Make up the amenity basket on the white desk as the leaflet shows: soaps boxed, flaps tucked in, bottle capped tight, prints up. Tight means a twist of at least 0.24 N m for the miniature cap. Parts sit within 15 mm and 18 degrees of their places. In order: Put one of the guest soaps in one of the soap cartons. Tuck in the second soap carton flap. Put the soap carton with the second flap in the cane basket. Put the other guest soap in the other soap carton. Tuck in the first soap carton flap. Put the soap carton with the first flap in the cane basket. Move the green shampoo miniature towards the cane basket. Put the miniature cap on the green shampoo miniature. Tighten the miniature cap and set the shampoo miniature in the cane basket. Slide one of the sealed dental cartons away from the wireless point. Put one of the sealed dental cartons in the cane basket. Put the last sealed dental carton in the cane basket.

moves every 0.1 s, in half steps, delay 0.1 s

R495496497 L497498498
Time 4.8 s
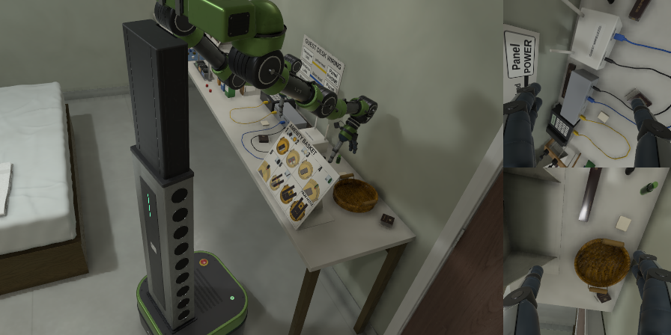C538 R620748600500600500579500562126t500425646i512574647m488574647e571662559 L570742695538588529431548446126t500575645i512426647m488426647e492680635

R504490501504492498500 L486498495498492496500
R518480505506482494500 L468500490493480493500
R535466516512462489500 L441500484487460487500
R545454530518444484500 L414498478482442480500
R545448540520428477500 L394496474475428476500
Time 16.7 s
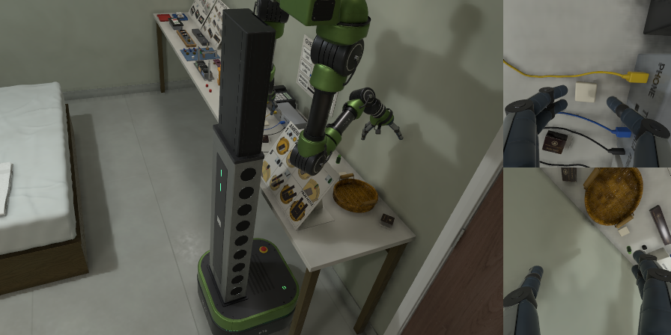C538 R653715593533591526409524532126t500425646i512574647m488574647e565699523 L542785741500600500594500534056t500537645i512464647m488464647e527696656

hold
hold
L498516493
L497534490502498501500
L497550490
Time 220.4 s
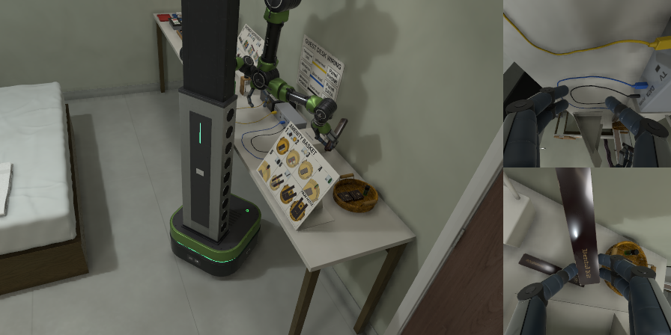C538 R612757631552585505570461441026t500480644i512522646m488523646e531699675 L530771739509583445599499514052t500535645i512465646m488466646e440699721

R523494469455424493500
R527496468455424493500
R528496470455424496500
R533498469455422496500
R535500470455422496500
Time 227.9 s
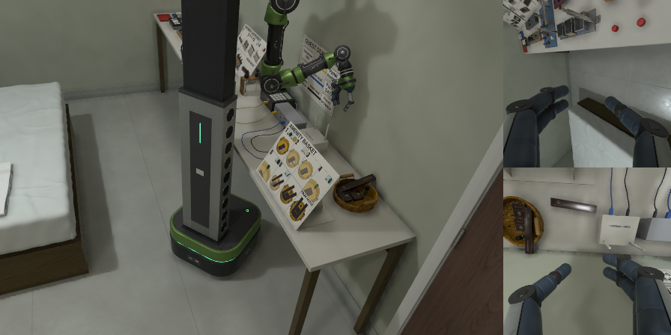C538 R624721663500600500448500586045t500468645i512531646m488531646e536699668 L422745807474572564513568428052t500535645i512465646m488466646e445696698

L388548444445532519500
L396548438444528510500
L409546437446524504500
L430538447457518499500
L449528461467512497500
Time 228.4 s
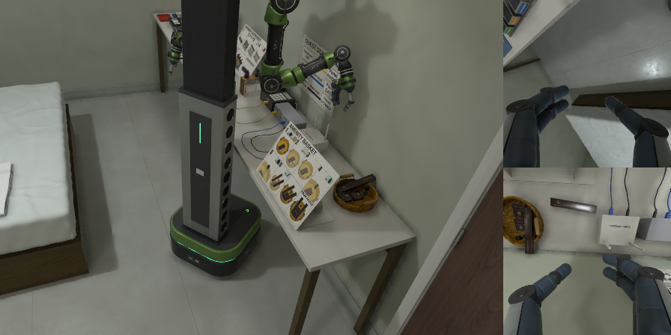C538 R624721663500600500448500586045t500468645i512531646m488531646e536699668 L398756794478590538485535408052t500535645i512465646m488466646e447699711

L472516478
L485506488490502499500
hold
hold
hold
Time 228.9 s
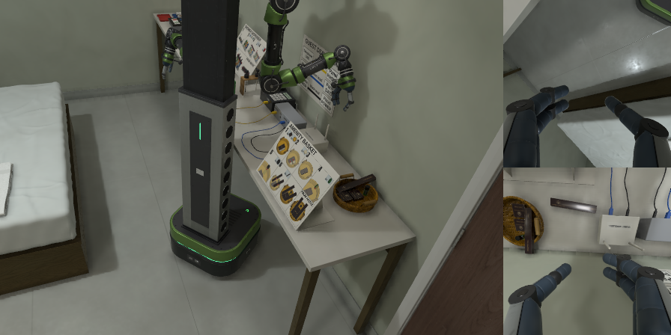C538 R624721663500600500448500586045t500468645i512531646m488531646e536699668 L393758790480594528482525405052t500535645i512465646m488466646e446699714

hold
B499499498
B497495490
B493489479
B489482467
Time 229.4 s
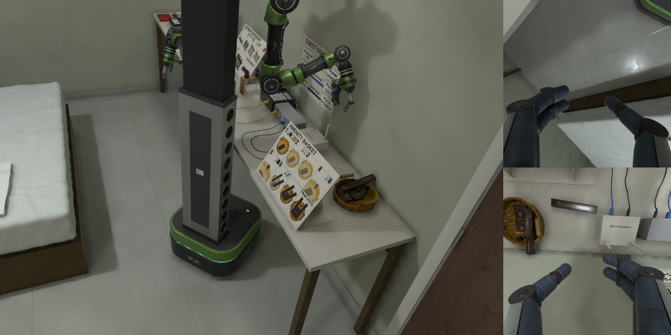C538 R624720659500600499450501587045t500468645i512531646m488531646e537699665 L396759791481594528480524405052t500535645i512465646m488466646e448699713

B485477456
B482472447
B478468439
B476465431
B474463425
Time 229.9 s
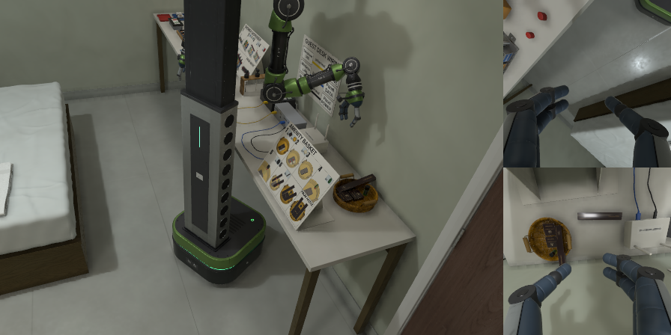C538 R626721618500600500467500594045t500468645i512531646m488531646e541699637 L425758789486594531463524410052t500535645i512465646m488466646e464699702

R497498497 B472461422
B471459420
B471459419
B472460420
L498500499 B472461423
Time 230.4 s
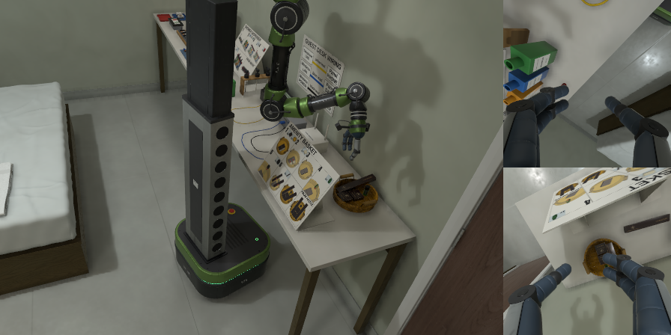C538 R612721554500600500495500600045t500468645i512531646m488531646e536699597 L469758776496594534439525425052t500535645i512465646m488466646e481699682

B474463428
B477466434
B480470441
B483475450
B487480461
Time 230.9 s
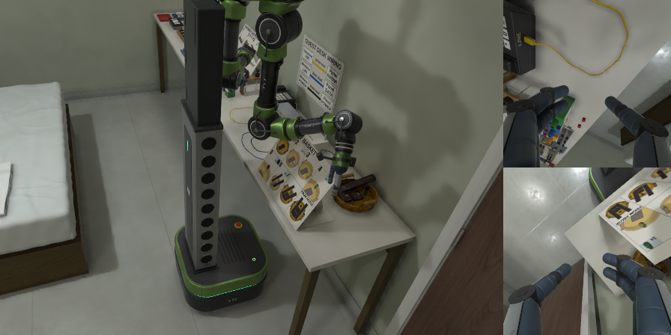C538 R586721506500600500520500598045t500468645i512531646m488531646e524699568 L502758755504594534422525442052t500535645i512465646m488466646e490699663

B491485472
B494491483
B498496492
B501495492
B503489483
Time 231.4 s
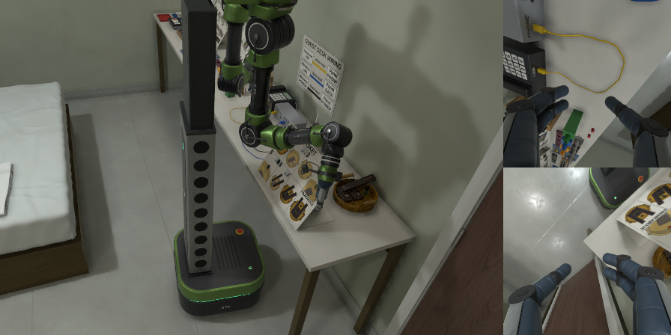C538 R576721492500600500527500596045t500468645i512531646m488531646e520699561 L511758748507594534418525448052t500535645i512465646m488466646e492699658

B503482471
B504474460
B505467450
B506462441
B507457433
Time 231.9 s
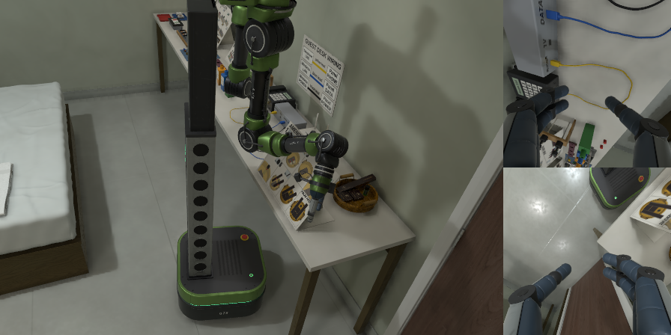C538 R566720474500600500538501592045t500468645i512531646m488531646e519699547 L531759735511594532413525458052t500535645i512465646m488466646e502699647

B507454427
B507451423
B507450420
B507448419
B506449420
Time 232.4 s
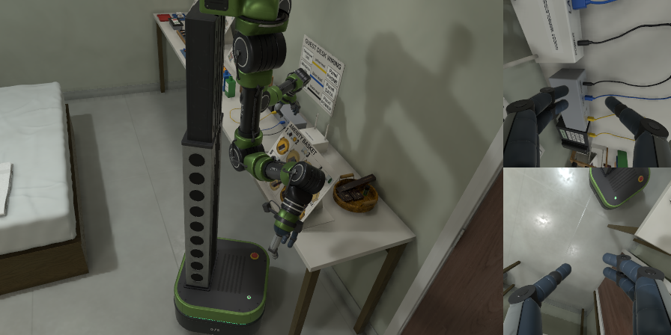C538 R532720431500600500564500577045t500468645i512531646m488531646e507699512 L576759691520594528404524485052t500535645i512465646m488466646e523699612

B506450423
B507453427
B507457433
B506462440
B505468448
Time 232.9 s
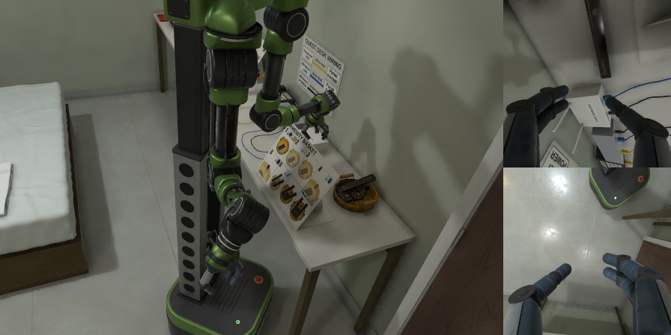C538 R491721401500600500582500557045t500468645i512531646m488531646e489699488 L602758640527594522404525512052t500535645i512465646m488466646e531699580

B504474458
B503481469
B502488481
hold
hold
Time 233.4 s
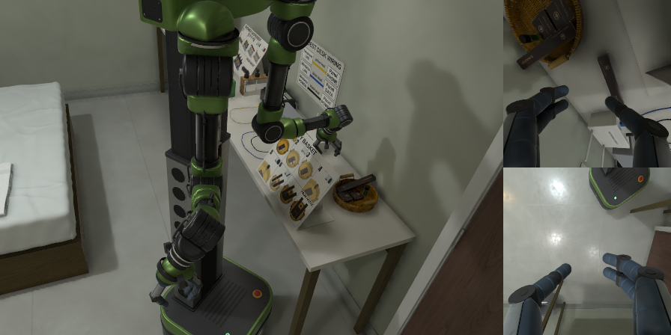C538 R470721393500600500588500547045t500468645i512531646m488531646e481699481 L609758617529594519406525523052t500535645i512465646m488466646e531699568

hold
hold
hold
hold
L492490513500498497500t500497500i500504500m500503500
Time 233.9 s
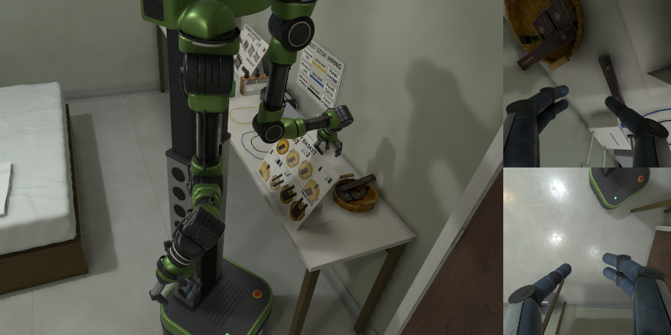C538 R471720394500600500588500547045t500468645i512531646m488531646e481699480 L610759617529594518406525523052t500535645i512465646m488466646e531699568

L486486532500494497500t500492499i500506499m500506499
L474500563496482498500t500498500i500503500m500503500
L466524586493468500500t500491498i500507499m500507499
L462546601489454505500t500502501i500499501m500500501
L462558604488448511500
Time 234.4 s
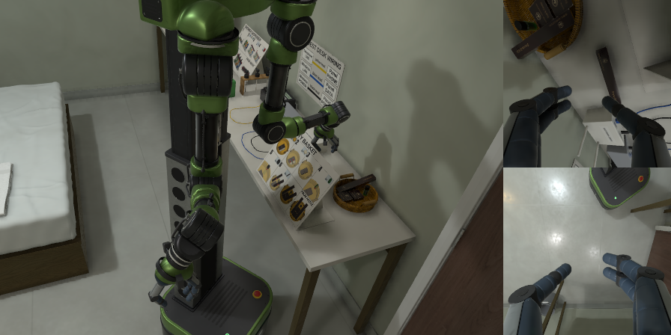C538 R471721393500600500588500547045t500468645i512531646m488531646e481699480 L606760627528594519404526511039t500528644i512472646m488472646e536699569

L462566601486448515500
L463570599485450521500i500499500
L467576591482460526500m500499500
L471576580479470530500
L479564557482482526500
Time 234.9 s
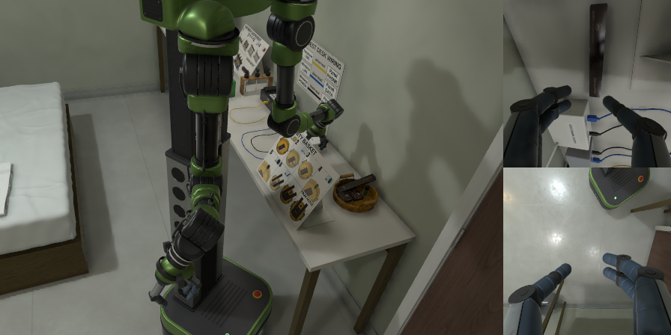C538 R471721393500600500588500547045t500468645i512531646m488531646e481699480 L598774648509599515404512475045t500532646i512469647m488470647e553697586

L487548534486492518500
L494528512
L497512502
hold
L497498500500500500500
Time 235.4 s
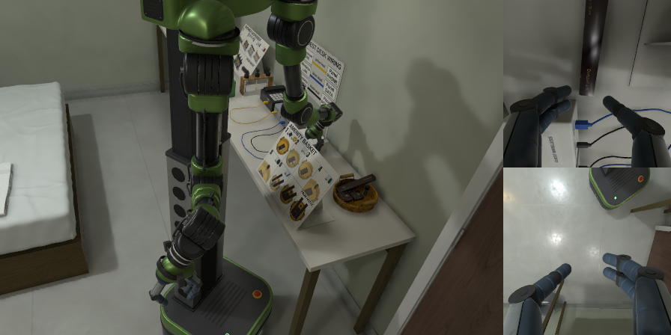C538 R471720394500600500588500547045t500468645i512531646m488531646e481699480 L596783653498600507405500470045t500532646i512469647m488469647e560694595

hold
hold
L500514500
L502528499
L500544497
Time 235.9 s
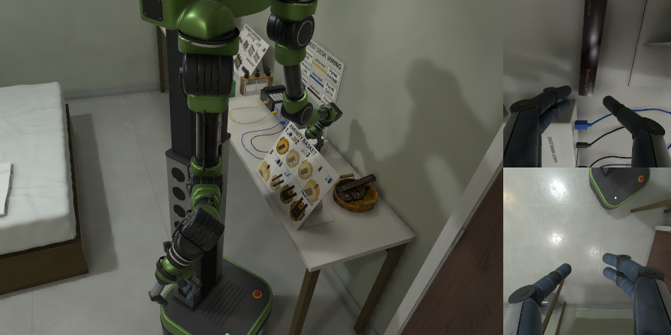C538 R471720394500600500588500547045t500468645i512531646m488531646e481699480 L596784653498600507405500470045t500532646i512469647m488469647e561693596

L498550497498502501500
L499552498
L499548498
L499538498
L497526500
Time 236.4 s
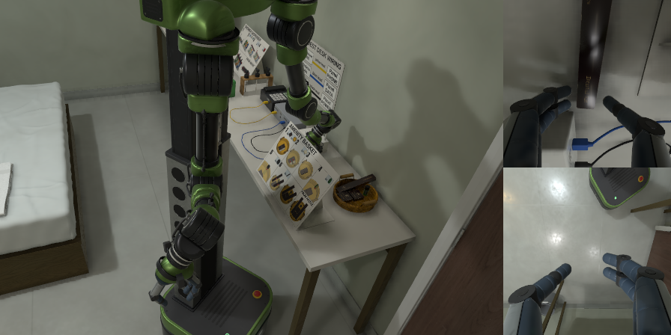C538 R471720393500600500588500547045t500468645i512531646m488531646e481699480 L596793653498600506404499470045t500532646i512469647m488469647e566691601

L497514500
hold
hold
Lt500496500i500504500m500505500
Lt500495500i500505500
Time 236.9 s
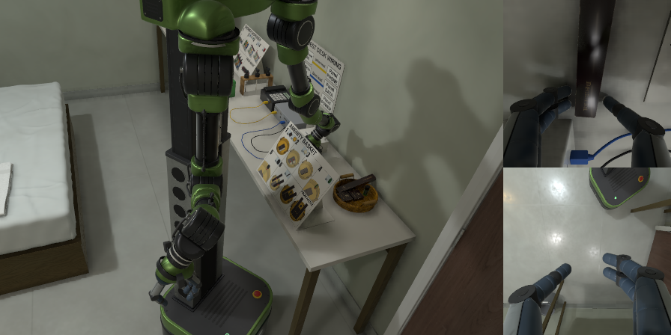C538 R471720394500600500588500547045t500468645i512531646m488531646e481699480 L596797653498600506404500471045t500532646i512469647m488469647e568689604

Lt500495500i500505500m500506500
Lt500495500i500505500m500506500
Lt500495500i500505500m500506500
Lt500495500i500505500m500506500
Lt500498500i500505500m500502500
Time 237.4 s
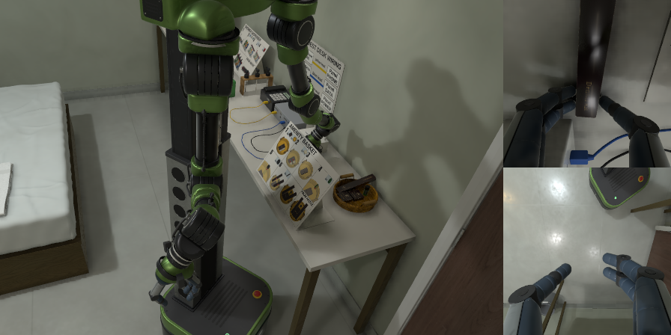C538 R471720394500600500588500547045t500468645i512531646m488531646e481699480 L596797653498600506404500471031t500525646i512476647m488477647e568689604

Li500501500
Lt500492498i500505499m500506498
Lt500485495i500509497m500511496
Lt500482493i500513496m500515495
Li500513495
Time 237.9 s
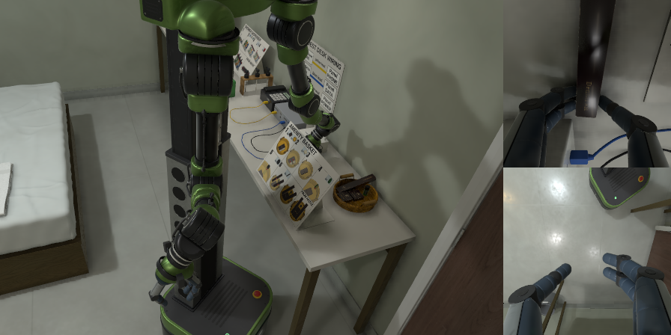C538 R471720394500600500588500547045t500468645i512531646m488531646e481699480 L596797653498600506404500470027t500522646i512478647m488479647e568689604

Lt500483494i500514495m500516495
Lt500484494
hold
hold
L506478495
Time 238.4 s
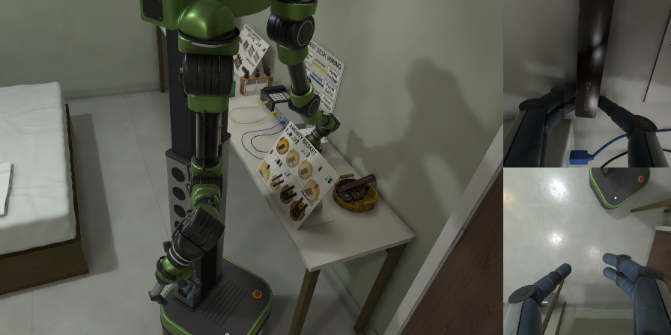C538 R471720394500600500588500547045t500468645i512531646m488531646e481699480 L596797653498600506404500471025t500521645i512479646m488479647e568689604

L518456487
L539436465502506499500
L558426443500514497500
L573428427498528494500
L580434423497542492500
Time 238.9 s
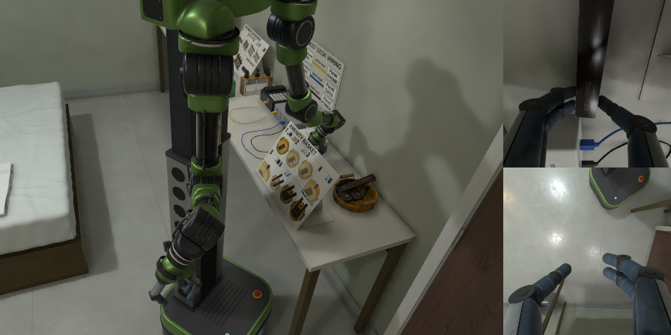C538 R471720394500600500588500547045t500468645i512531646m488531646e481699480 L603787647499600507403500475025t500521645i512479646m488479647e564693594

L585444419497554492500
L589450418497562490500
L592454416499568488500
L594458415501570487500
L593462413502572486500
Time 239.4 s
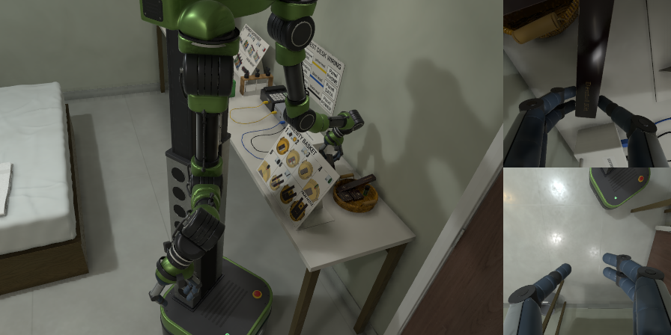C538 R471720393500600500588500547045t500468645i512531646m488531646e481699480 L622776630507600505401507516025t500521645i512479646m488479647e562696584

L594464412504574485500
L596468414508576484500
L596474414508574484500
L597478413510572483500
L597480413510570483500
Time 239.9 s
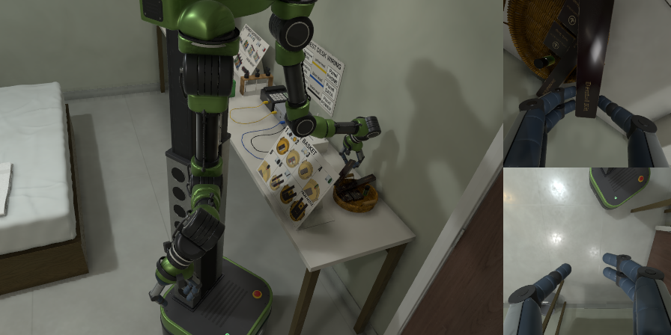C538 R471721393500600500588500547045t500468645i512531646m488531646e481699480 L643769612519598502424513564025t500521645i512479646m488479647e564696578

L600482413513568483500
L601486415512562486500
L598494417511548487500
L587506422507534490500
L566516440504520495500
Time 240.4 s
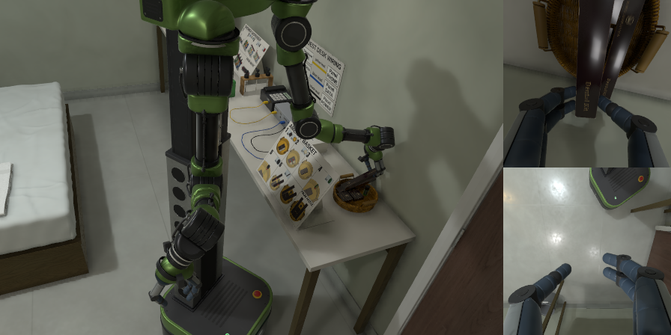C538 R471721393500600500588500547045t500468645i512531646m488531646e481699480 L662766596528596500458512590025t500521645i512479646m488479647e569694574

L542520462
L518516484
L504508495
hold
hold
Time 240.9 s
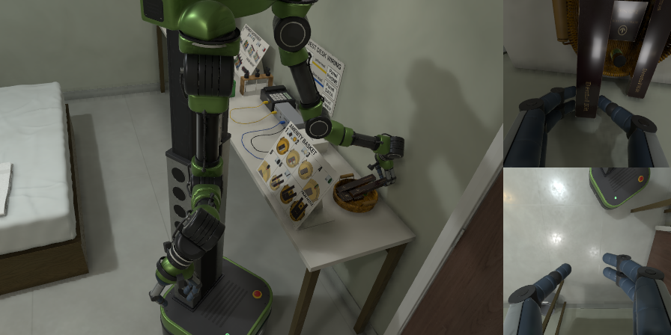C538 R471721393500600500588500547045t500468645i512531646m488531646e481699481 L672770588530595499466511594025t500521645i512479646m488479647e577691572

hold
hold
L498512501
L498528501502502499500
L497544502
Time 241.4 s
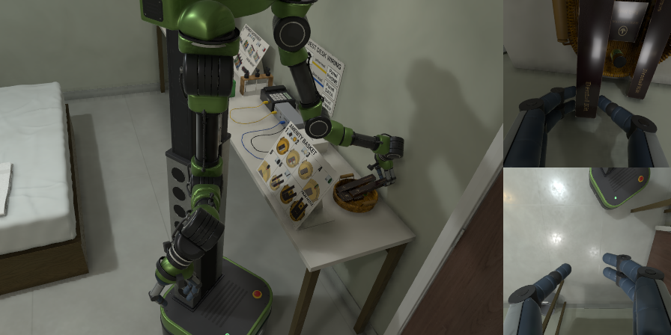C538 R471721393500600500588500547045t500468645i512531646m488531646e481699481 L672771588530595499466512593025t500521645i512479646m488479647e578691572

L497552502
L497554502
L497550500
L497540500
L497526500
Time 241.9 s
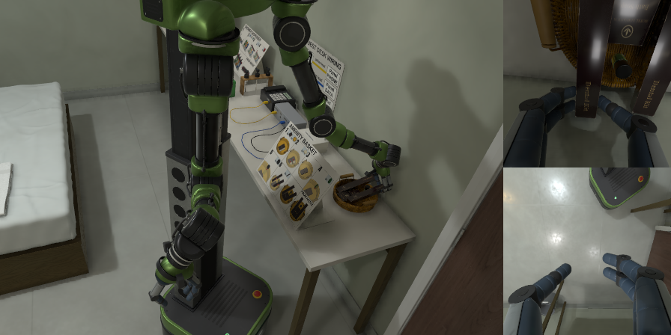C538 R471720393500600500588500547045t500468645i512531646m488531646e481699481 L671782588531595499467511594025t500521645i512479646m488479647e583689572

hold
Lt500488496i500511496m500512496
Lt500496499i500504499m500504499
Lt500501500i500499500m500499500
Lt500502500i500498500m500498500
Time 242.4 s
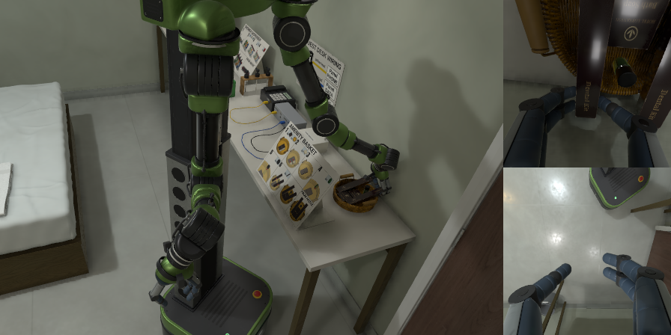C538 R471721393500600500588500547045t500468645i512531646m488531646e481699481 L671784588531595499467511594026t500522645i512478646m488479647e584688572

Lt500502500i500497500m500497500
Lt500503500i500496500m500496500
Lt500508500i500493500m500492500
Lt500507500
hold
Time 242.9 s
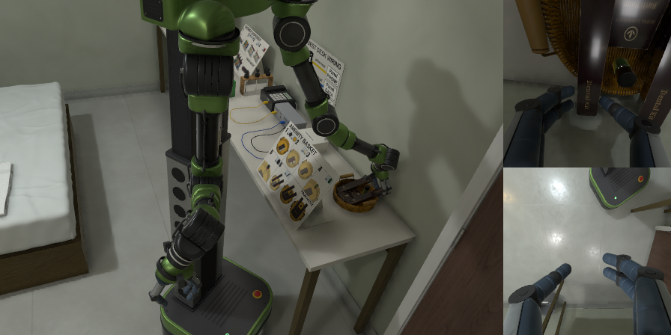C538 R471721393500600500588500547045t500468645i512531646m488531646e481699481 L671784588531595499467511594037t500527645i512473647m488473647e584688572

hold
hold
hold
L497482500
L493460497
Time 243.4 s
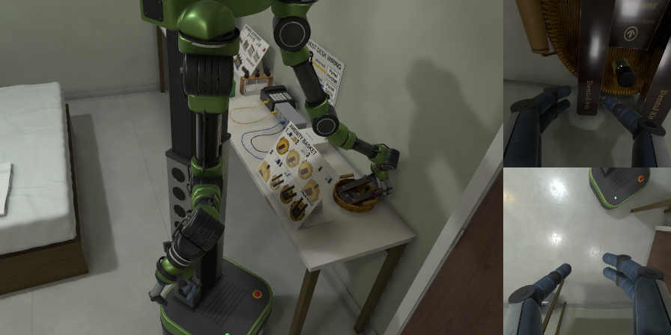C538 R471721393500600500588500547045t500468645i512531646m488531646e481699481 L671784588531595499467511594046t500532645i512469647m488469647e584688572

L483434490500500503500
L470416482499500506500
L455408471499500513500
L443408465501500519500t500504500i500496500m500496500
L431414459502500526500t500513500i500487500m500488500
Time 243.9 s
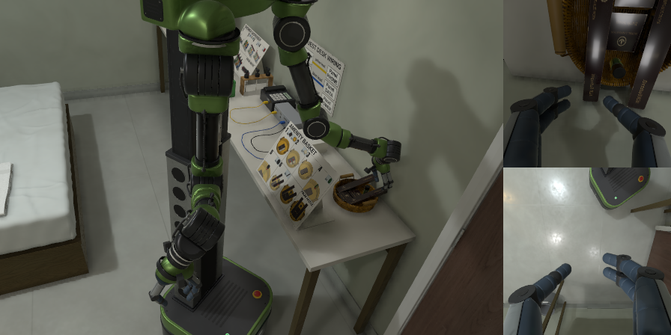C538 R471720393500600500588500547045t500468645i512531646m488531646e481699481 L666770585527596499467510594046t500532645i512469647m488468647e572693571

L427422457501500532500t500516500i500483500m500484500
L426432455500500534500i500487500
L429442460500500534500
L446460470500500527500
L468478483500500517500t500501500
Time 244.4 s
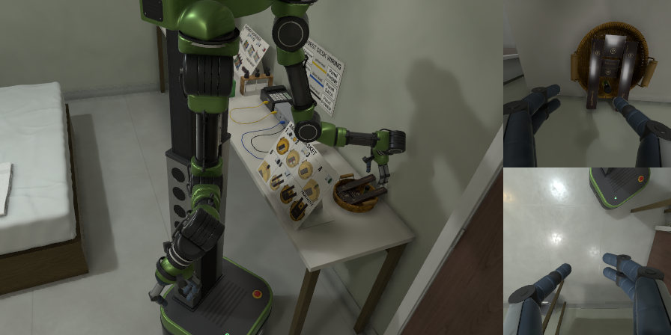C538 R471721393500600500588500547045t500468645i512531646m488531646e481699481 L653756577508600500466503594078t500548645i512453647m488453647e568695569

hold
hold
hold
hold
hold
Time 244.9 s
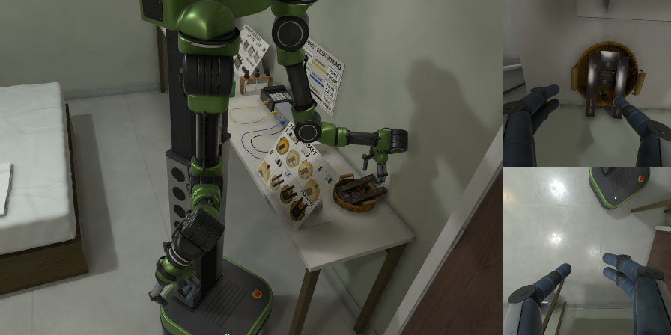C538 R471721393500600500588500547045t500468645i512531646m488531646e481699481 L649753574500600500465500594079t500549645i512452647m488452647e569695568

hold
hold
hold
hold
hold
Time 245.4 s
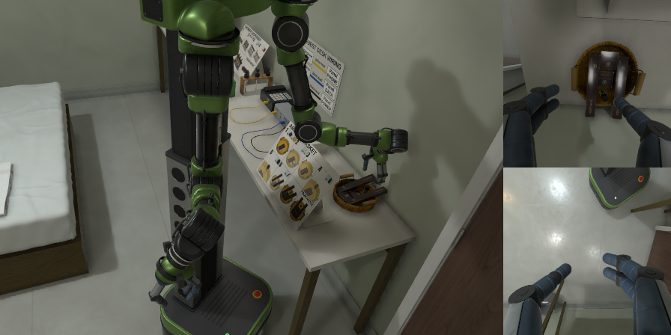C538 R471721393500600500588500547045t500468645i512531646m488531646e481699481 L649753574500600500465500594079t500549645i512452647m488452647e569695568

hold
hold
hold
hold
hold
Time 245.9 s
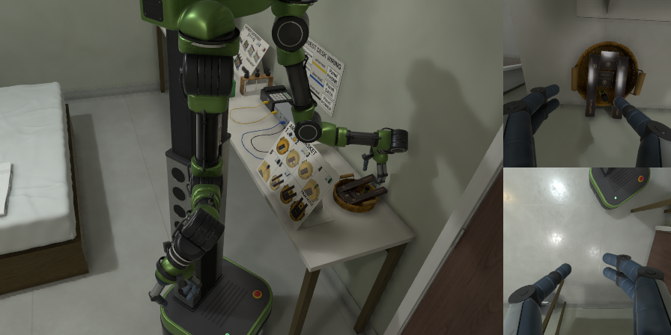C538 R471721393500600500588500547045t500468645i512531646m488531646e481699481 L649753574500600500465500594079t500549645i512452647m488452647e569695568

hold
hold
hold
hold
hold
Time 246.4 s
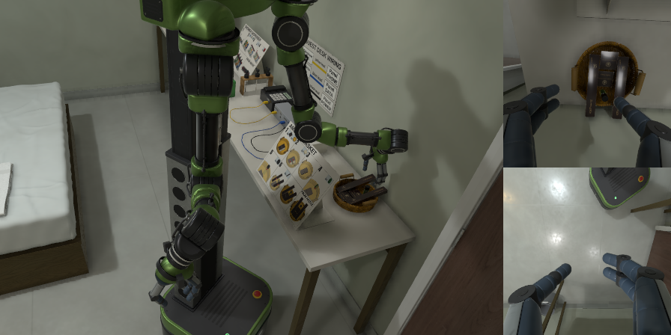C538 R471721393500600500588500547045t500468645i512531646m488531646e481699481 L649753574500600500465500594079t500549645i512452647m488452647e569695568

done
